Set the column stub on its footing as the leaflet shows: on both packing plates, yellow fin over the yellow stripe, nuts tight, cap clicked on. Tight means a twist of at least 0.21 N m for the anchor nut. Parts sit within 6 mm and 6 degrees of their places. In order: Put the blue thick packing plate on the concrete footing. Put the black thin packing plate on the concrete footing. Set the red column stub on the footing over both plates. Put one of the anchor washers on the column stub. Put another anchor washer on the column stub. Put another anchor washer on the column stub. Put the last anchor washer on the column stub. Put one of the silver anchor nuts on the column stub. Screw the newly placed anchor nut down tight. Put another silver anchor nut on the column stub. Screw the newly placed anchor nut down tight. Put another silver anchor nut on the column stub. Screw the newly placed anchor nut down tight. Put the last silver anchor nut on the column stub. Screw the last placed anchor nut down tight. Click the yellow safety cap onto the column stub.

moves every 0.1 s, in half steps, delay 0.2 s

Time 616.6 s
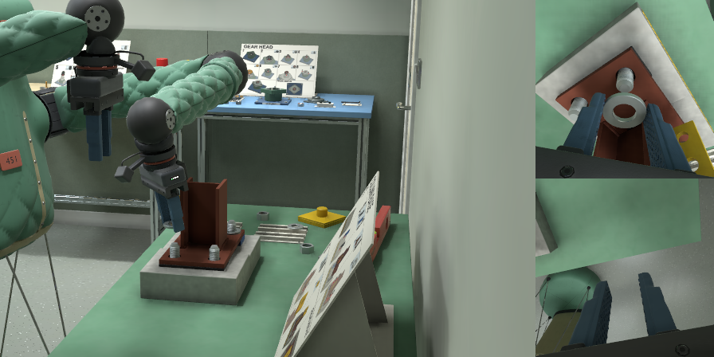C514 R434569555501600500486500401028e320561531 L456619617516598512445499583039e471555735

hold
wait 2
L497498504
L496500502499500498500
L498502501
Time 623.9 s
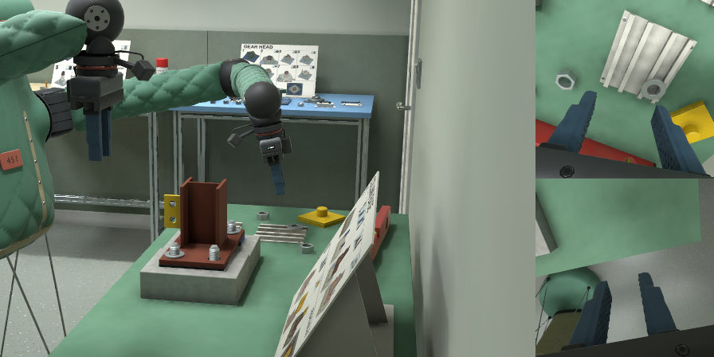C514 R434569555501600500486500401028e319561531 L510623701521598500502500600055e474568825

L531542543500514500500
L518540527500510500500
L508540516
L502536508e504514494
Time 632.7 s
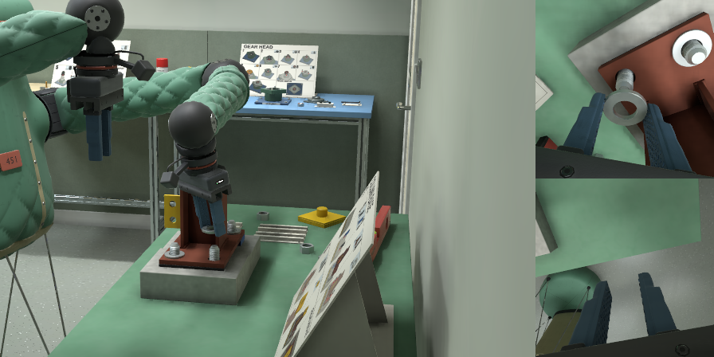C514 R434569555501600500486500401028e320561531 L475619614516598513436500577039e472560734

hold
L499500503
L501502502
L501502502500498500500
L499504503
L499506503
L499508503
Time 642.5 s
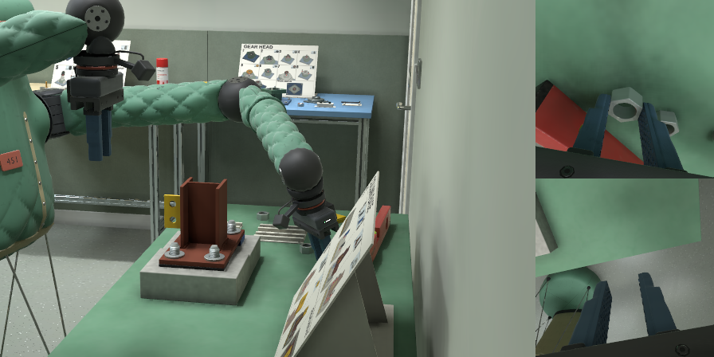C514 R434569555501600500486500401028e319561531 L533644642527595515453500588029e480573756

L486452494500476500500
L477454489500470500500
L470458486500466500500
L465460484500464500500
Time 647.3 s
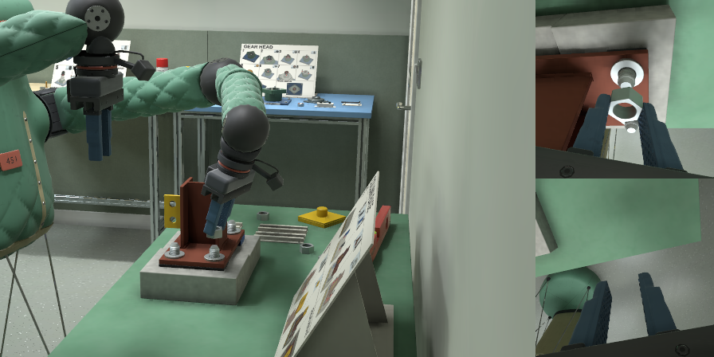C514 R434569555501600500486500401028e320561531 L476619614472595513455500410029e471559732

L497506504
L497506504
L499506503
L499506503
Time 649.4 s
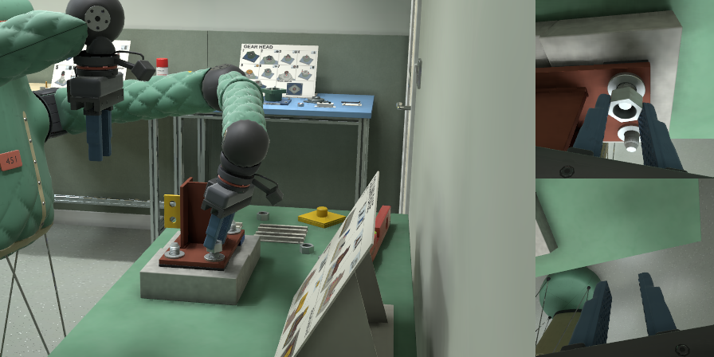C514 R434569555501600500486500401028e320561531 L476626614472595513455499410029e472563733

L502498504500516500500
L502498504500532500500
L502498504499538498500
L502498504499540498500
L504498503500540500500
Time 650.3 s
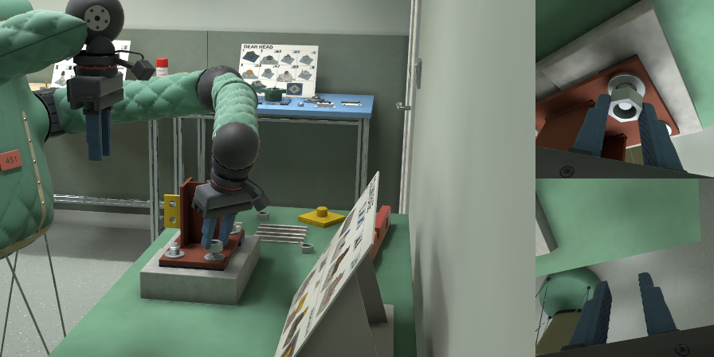C514 R434569555501600500486500401028e320561531 L476626614481595524421499439029e470564727

L504500503499540498500
L503500501499540498500
L503498501499540498500
L501498502499542498500
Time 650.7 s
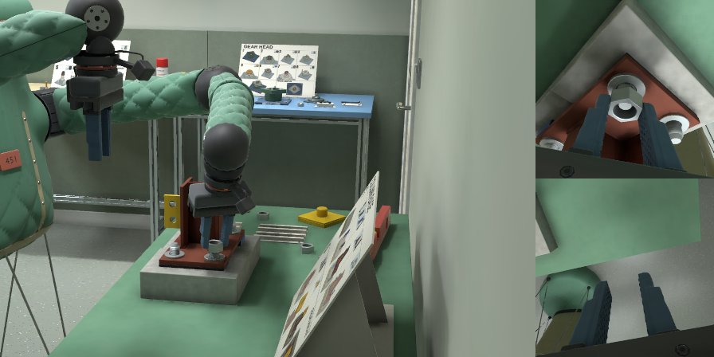C514 R434569555501600500486500401028e320561531 L476626614489595529406499465029e469563725

L501498502499540498500
L501500502499540498500
L501500502499540498500
L501500502499540498500
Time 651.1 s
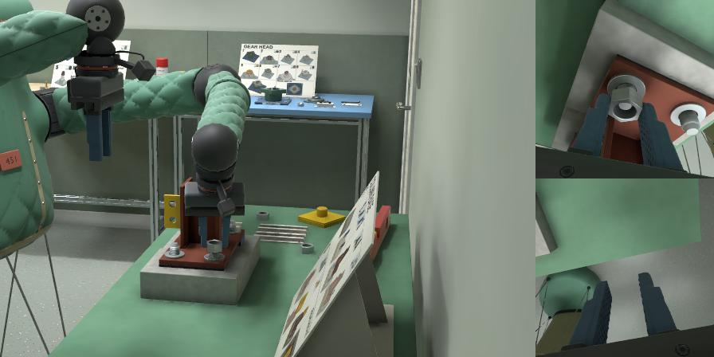C514 R434569555501600500486500401028e320561531 L476626614498595531400499494029e468562724

L501498502499540498500
L501498502499540498500
L501498502497540499500
L500498500497540499500
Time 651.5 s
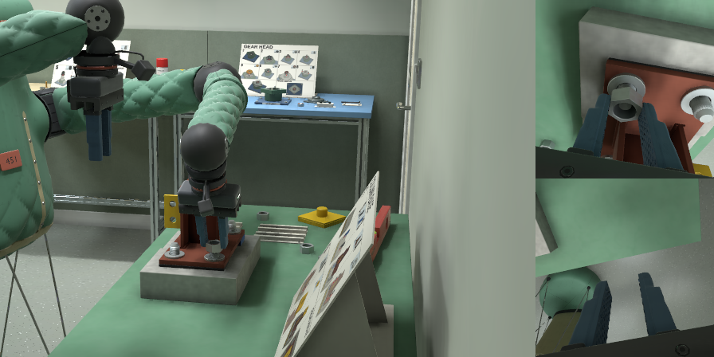C514 R434569555501600500486500401028e320561531 L476626614507595530403499524029e468561724

L500498500499542498500
L500498500499540498500
L500498500497540499500
L500498500497542499500
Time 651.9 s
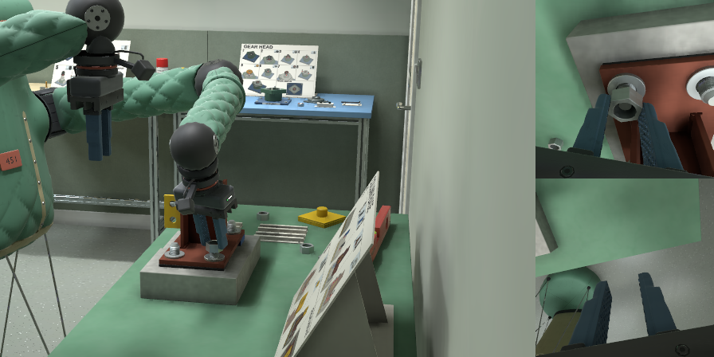C514 R434569555501600500486500401028e320561531 L476626614515595527414499552029e468560726

L498498501499540498500
L498498501499540498500
L498498501498538501500
L498498501498524501500
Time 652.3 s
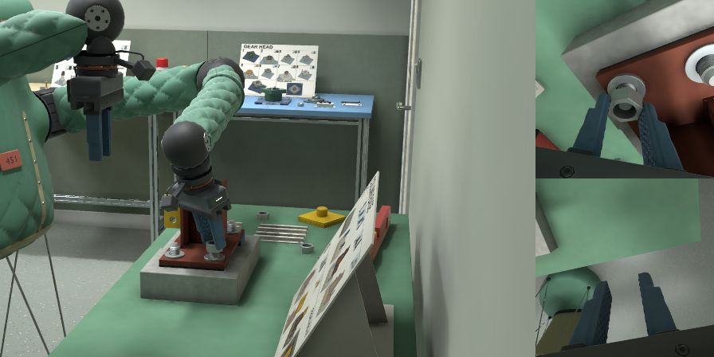C514 R434569555501600500486500401028e320561531 L476626614523595521433500574029e469559729

hold
hold
L499496503500500500500
hold
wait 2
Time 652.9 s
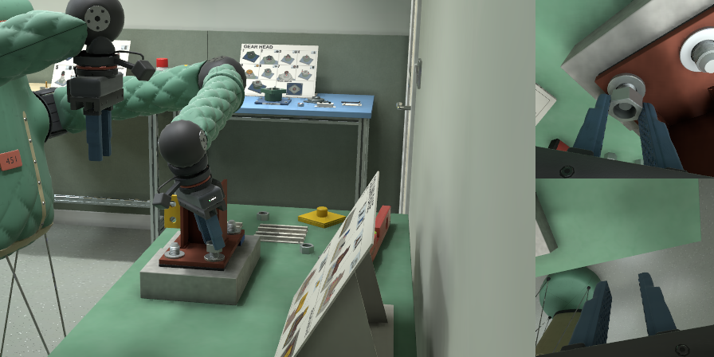C514 R434569555501600500486500401028e320561531 L476626614525595517444499583029e470558731

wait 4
L497496504500500500515
L497496504500500500514
hold
hold
hold
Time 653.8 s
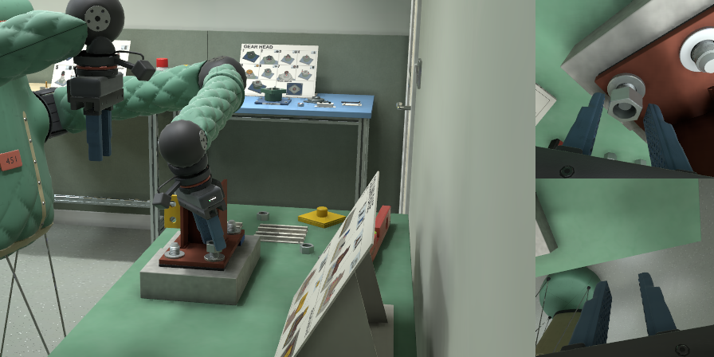C514 R434569555501600500486500401028e320561531 L476626614525595517444499583044e470558731

L498498501498490501500
L498500501497474499500
L498500501499464498500
L499498503500462500500
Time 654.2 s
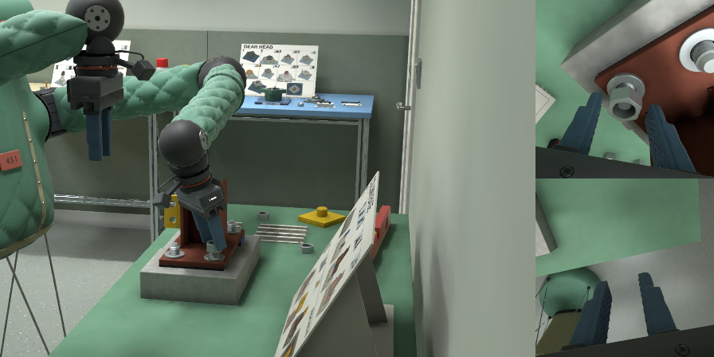C514 R434569555501600500486500401028e320561531 L476626614524595518440500580043e470559730

L499496503500460500500
L499496503500460500500
L497498504500460500500
L497498504500460500500
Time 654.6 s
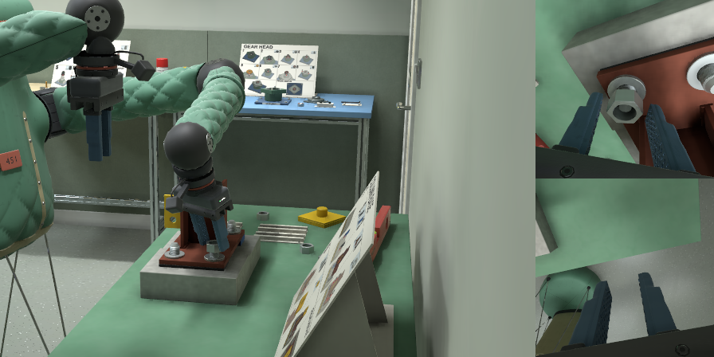C514 R434569555501600500486500401028e320561531 L476626614519595524422500562043e469559728

L496498502500462500500
L498498501500462500500
L499496503500460500500
L499496503500460500500
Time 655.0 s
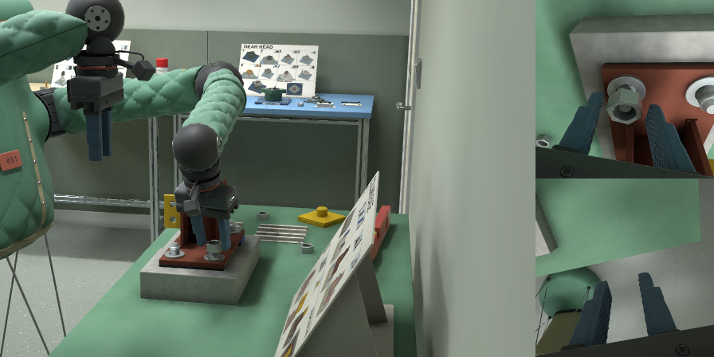C514 R434569555501600500486500401028e320561531 L476627614511595528407500536043e469561725

L499496503500460500500
L499496503500462500500
L499496503500462500500
L497496504498460501500
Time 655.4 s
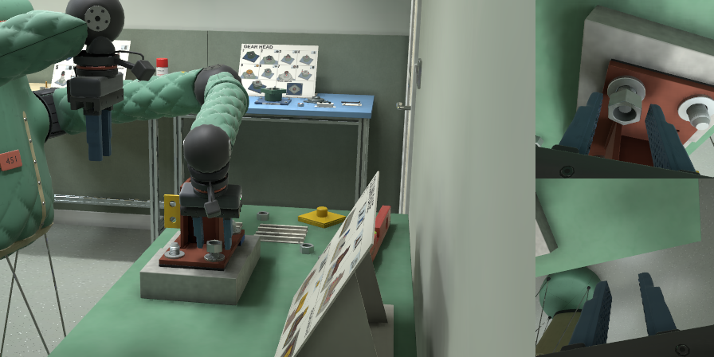C514 R434569555501600500486500401028e320561531 L476627614502595531400500507043e468563724

L499496503500460500500
L499496503500460500500
L496498502500462500500
L497498504500460500500
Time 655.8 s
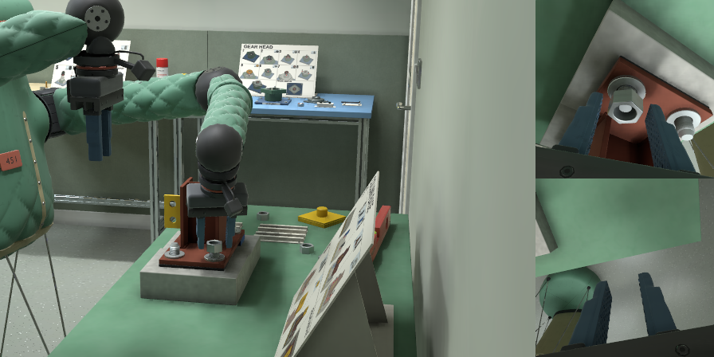C514 R434569555501600500486500401028e320561531 L476626614493595530403500477043e469564724

L497498504500460500500
L497498504500460500500
L499498503500462500500
L499498503499462498500
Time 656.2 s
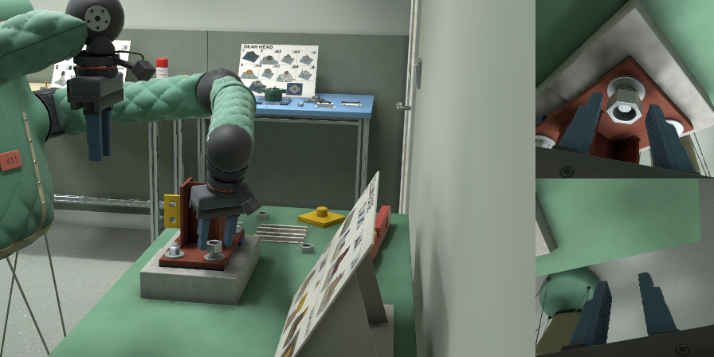C514 R434569555501600500486500401028e320561531 L476627614484595527414500449043e470565726

L499496503497460499500
L499496503498460501500e501506502
L500496504500460500500
L497496504500460500500
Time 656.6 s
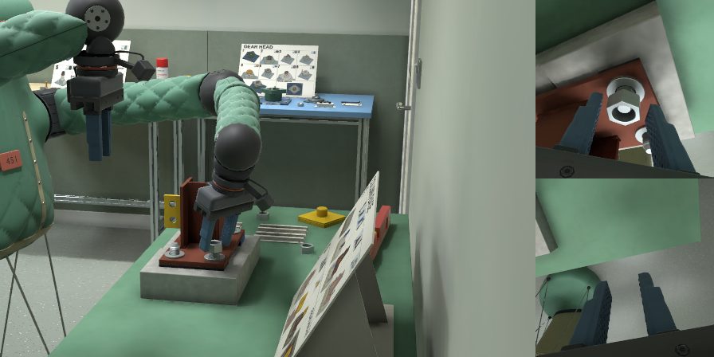C514 R434569555501600500486500401028e320561531 L476627614478595520432500426043e471566729

L496498502500472500500
L499498503500488500500
hold
hold
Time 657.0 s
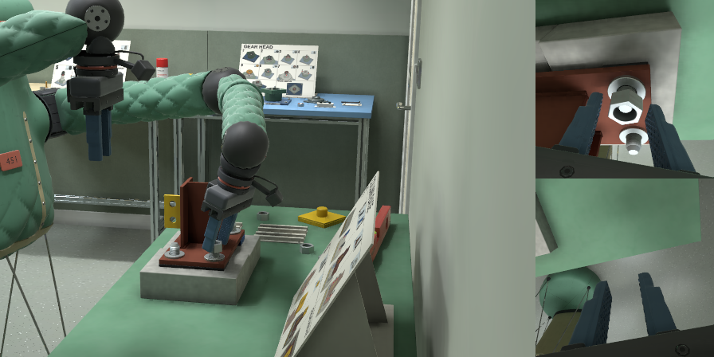C514 R434569555501600500486500401028e319561531 L476627614473595514454500411043e472565732

L496496502498500501496
L496496502498498501500
L497496504500498500500
L497496504500498500496
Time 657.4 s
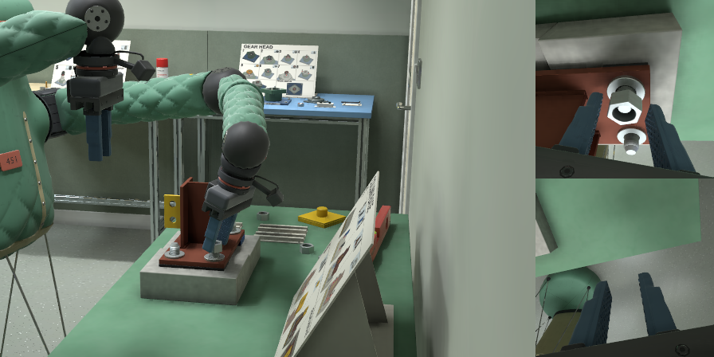C514 R434569555501600500486500401028e319561531 L476627614472595513455499410039e472565733

hold
hold
L497498504500500500496
hold
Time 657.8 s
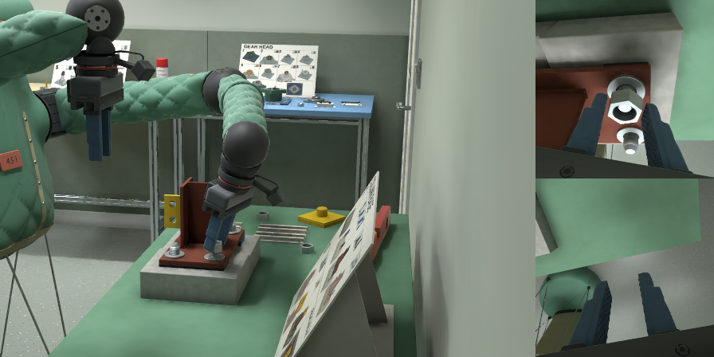C514 R434569555501600500486500401028e320561531 L476627614472595513457499410035e473565733

L499496503500500500496
hold
L499496503500500500496
hold
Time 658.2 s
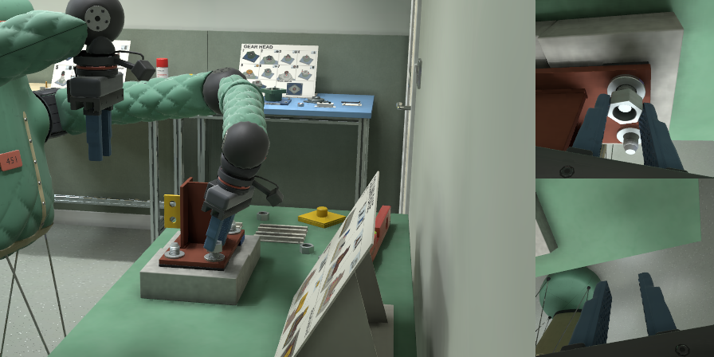C514 R434569555501600500486500401028e320561531 L476627614472595513456499410029e473565733

hold
L499496503500516500500
L499496503500534500500
L498496501499540498500
L498496501499540498500
L499496503500540500500
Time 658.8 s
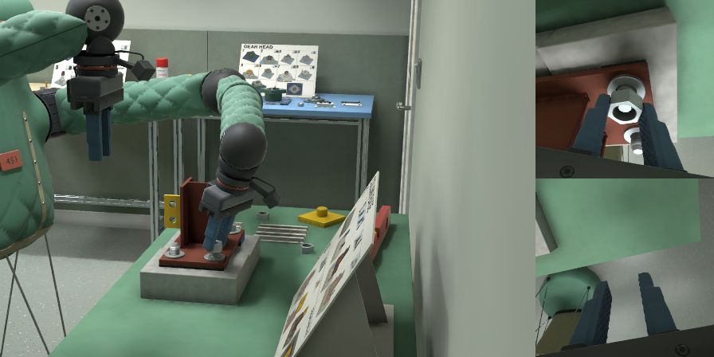C514 R434569555501600500486500401028e319561531 L476627614475595517443500418029e472565731

L499496503500540500500
L499498503500540500500
L499498503500540500500
L499498503500540500500
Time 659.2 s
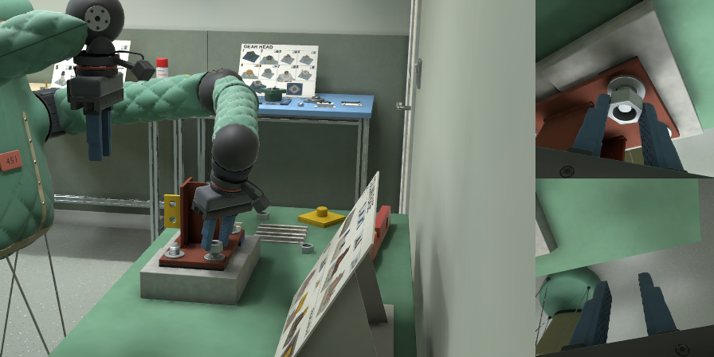C514 R434569555501600500486500401028e320561531 L476627614481595524421500438029e470565728

L499498503498540501500
L498496501500540500500
L498496501500540500500
L498496501498540501500
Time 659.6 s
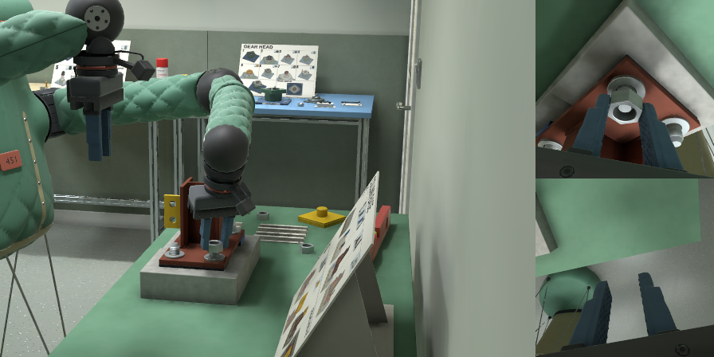C514 R434569555501600500486500401028e320561531 L476627614489595529407500464029e469565725

L500498500498540501500
L498498501498540501500
L498498501498540501500
L498498501498540501500
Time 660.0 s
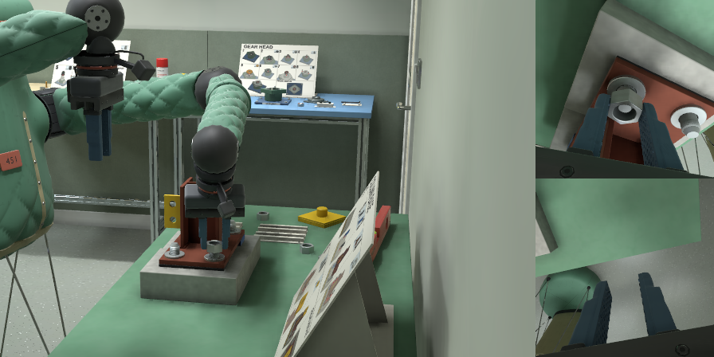C514 R434569555501600500486500401028e320561531 L476627614498595531400500494029e469564724

L498498501498540501500
L498498501498538501500
L498498501498540501500
L498498501498540501500
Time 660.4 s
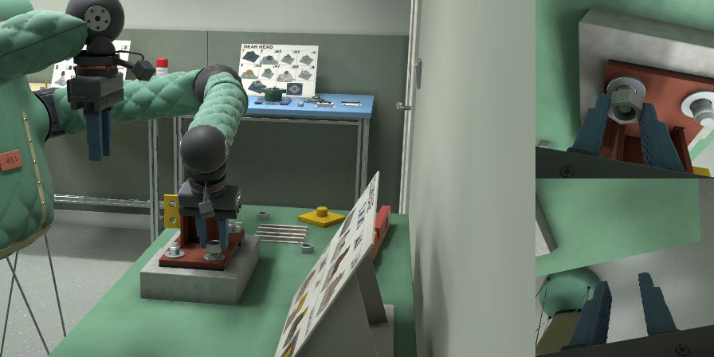C514 R434569555501600500486500401028e320561531 L476627614507595530403500523029e468563724

L498498501498540501500
L498498501500540500500
L498500501500540500500
L498498501498542501500
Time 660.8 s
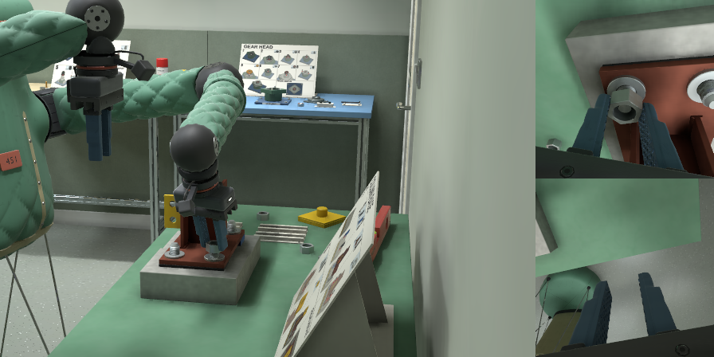C514 R434569555501600500486500401028e320561531 L476627614515595527414500550029e469561726

L498498501498540501500
L498498501498540501500
L498500501498536501500
L498500501500524500500
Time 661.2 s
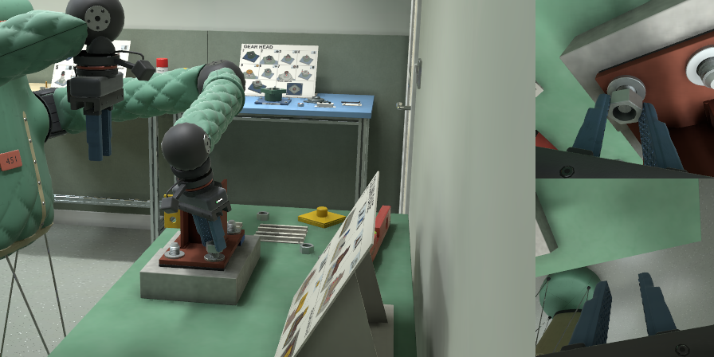C514 R434569555501600500486500401028e320561531 L476627614523595521433500574029e470560729

hold
hold
L499498503
hold
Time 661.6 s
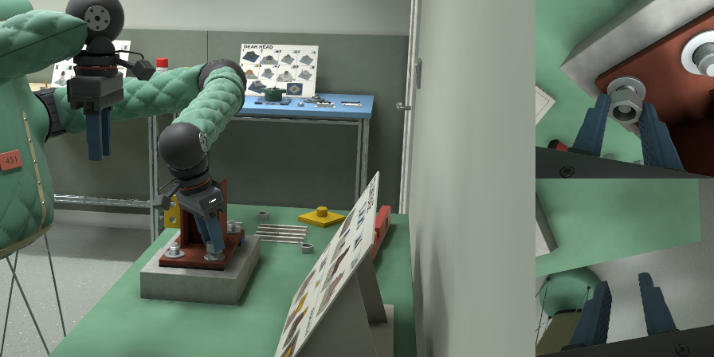C514 R434569555501600500486500401028e320561531 L476627614525595518444500583029e470560730

hold
hold
L499496503
hold
hold
hold
L499496503500500500514
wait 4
